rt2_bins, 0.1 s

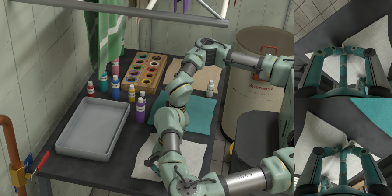R 457 -37 13, 0 0 -100, -100 0 0, 1, tips 0 -12 143, 5 5 142, -6 4 141. L 457 138 14, 0 0 -100, 100 0 0, 7, tips 0 15 142, 9 -4 139, -10 -4 140. Base. Camera 313 1123 1027, 18 -80 -57, -97 -23 3

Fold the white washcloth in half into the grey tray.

0 128 128 128 128 128 128 221 128 128 128 128 128 128 128 128 128 128 128 129 128 128 128 244 128 127 129 128 128 128 128 128 129 128 128 128
